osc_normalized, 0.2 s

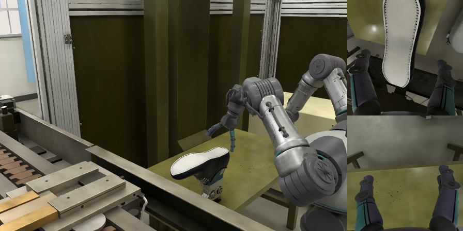R 276 -301 134, 0 0 -100, 0 100 0, 83, tips 0 -50 96, 8 49 97, -8 49 97. L 390 -39 253, 26 21 -94, -96 -1 -27, 83, tips 0 50 96, 8 -50 96, -8 -54 94. Camera -187 807 676, 65 -69 -31, -73 -68 0

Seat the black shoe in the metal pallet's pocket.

[0.000, 0.000, 0.000, 0.000, 0.000, 0.000, -1.00, 0.000, 0.000, 0.000, 0.000, 0.000, 0.000, 0.000, 0.000, 0.000, 0.009, -0.033, -0.021, 0.129, -0.027, 0.025, -0.79, 0.000, 0.043, -0.010, 0.000, -0.032, -0.003, 0.000, 0.010, 0.013]
